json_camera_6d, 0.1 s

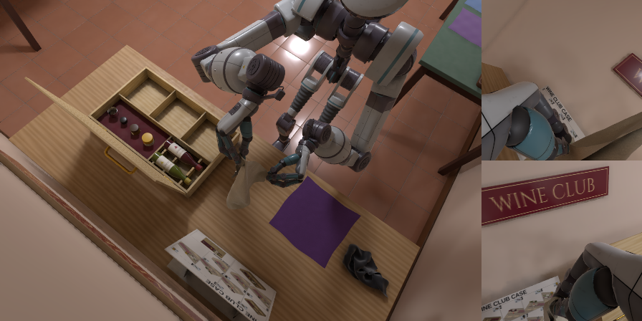R -6 -10 927, 14 87 47, -95 25 -19, 0, tips 21 50 153, 30 64 155, 6 61 152. L 106 56 1102, -95 31 -2, -30 -88 36, 0, tips 20 -51 153, 30 -62 155, 4 -57 152. Base. Camera 2197, 8 -40 -91
{"right": {"position": [-0.006, -0.010, 0.927], "rotation": [0.281, 0.420, -0.863, -0.950, 0.250, -0.187], "gripper": 0.000, "thumb": [0.021, 0.050, 0.153], "index": [0.030, 0.064, 0.155], "middle": [0.006, 0.061, 0.152]}, "left": {"position": [0.106, 0.056, 1.102], "rotation": [-0.090, -0.347, -0.934, -0.299, -0.885, 0.357], "gripper": 0.000, "thumb": [0.020, -0.051, 0.153], "index": [0.030, -0.062, 0.155], "middle": [0.004, -0.057, 0.152]}, "base": [0.000, 0.000, 0.000]}

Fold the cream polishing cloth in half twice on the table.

{"right": {"position": [-0.006, -0.011, 0.927], "rotation": [0.280, 0.420, -0.863, -0.950, 0.249, -0.187], "gripper": 0.000, "thumb": [0.026, 0.087, 0.135], "index": [0.028, 0.036, 0.142], "middle": [0.007, 0.053, 0.147]}, "left": {"position": [0.106, 0.056, 1.101], "rotation": [-0.090, -0.346, -0.934, -0.300, -0.885, 0.357], "gripper": 0.000, "thumb": [0.026, -0.088, 0.135], "index": [0.028, -0.035, 0.142], "middle": [0.007, -0.049, 0.148]}, "base": [0.000, 0.000, 0.000]}
